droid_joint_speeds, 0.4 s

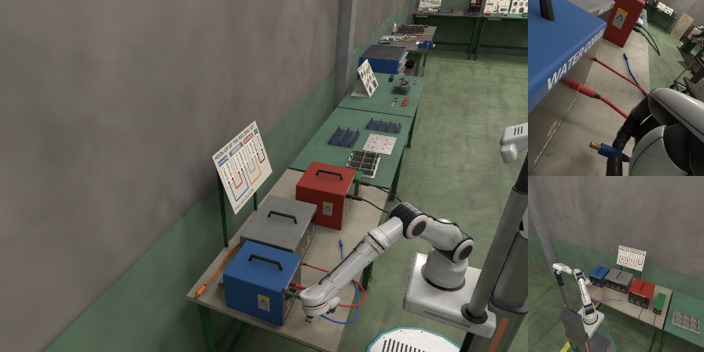R joints -53 46 79 -58 104 126, 497 370 65, 15 -3 -99, -9 -100 2, 0, tips 25 50 154, 26 79 157, 9 64 89, -14 61 80, -31 59 72. Torso joints 559. Base. Camera 198 1335 1318, 39 -76 -52, -90 -44 -3

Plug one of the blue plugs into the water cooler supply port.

[0.04, 0.06, -0.12, -0.05, 0.06, -0.09, 1.00, 0.000, 0.000, 0.000, 0.000, 0.000, 0.000, 0.000, 0.000, 0.000, 0.000, 0.000, 0.000, 0.000, 0.000, 0.000, 0.000, 0.000, 0.000, 0.000]
